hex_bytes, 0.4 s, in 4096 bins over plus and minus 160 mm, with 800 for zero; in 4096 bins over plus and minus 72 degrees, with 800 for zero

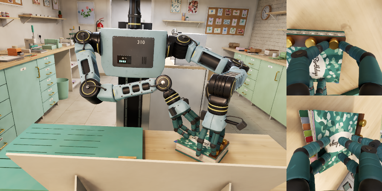R 205 382 672, 51 76 -39, 61 -64 -46, 14, tips 19 -15 131, 19 15 131, -19 15 131, -19 -15 131. L 247 382 576, -1 100 0, -62 -1 -79, 17, tips 19 16 131, 19 -17 131, -19 -56 131, -19 56 131. Base. Camera 441, 1 33 94, 100 -4 0

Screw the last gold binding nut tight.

800800800800800800C4080080080080080080080080080080080080080B7BA7FC8017FF9A7FCE7FE7F48008008377F8800800800800800800800800800
